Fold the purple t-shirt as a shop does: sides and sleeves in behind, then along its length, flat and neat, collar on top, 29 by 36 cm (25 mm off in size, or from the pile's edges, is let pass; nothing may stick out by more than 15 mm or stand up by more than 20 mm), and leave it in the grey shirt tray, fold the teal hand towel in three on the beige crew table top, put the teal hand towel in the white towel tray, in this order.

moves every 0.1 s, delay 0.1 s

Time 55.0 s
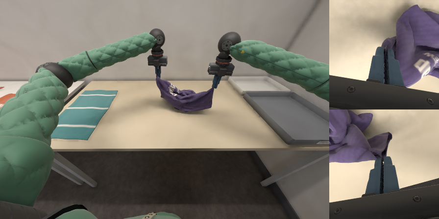C541 R573583389500600500599500486002e666556308 L491582422500600500599500485004e383554362

R502489499 L495489498
L498493499
hold
hold
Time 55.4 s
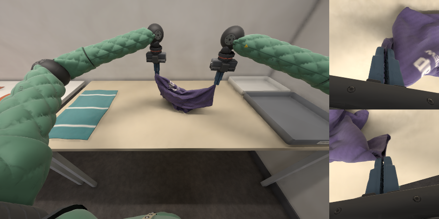C541 R574579390500600500599500486002e666552308 L490578422500600500599500486004e382550361

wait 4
R499498499
hold
hold
hold
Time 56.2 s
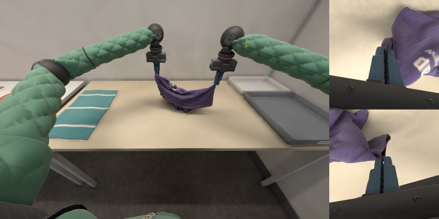C541 R574579390500600500599500486002e666552308 L490578421500600500599500486004e382550361

R499497498
R499495498e497499504 L499495498e506499503
R499490499e497494504 L499490498e506495503
R499486499e496490505 L499485499e506490503
R499482499e496487505 L500482499e506487503
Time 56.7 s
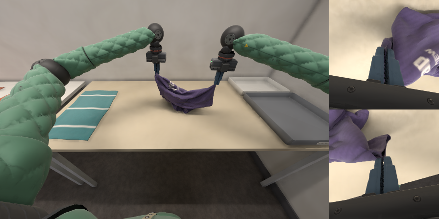C541 R574578389500600500599500486002e666552308 L490578421500600500599500486004e382551361

R499478499e496485505 L500478499e506484504
R499474499e496481505 L499474499e506481504
R499472499e496478505 L499472499e506479503
R500474499e496480504 L499474498e506480504
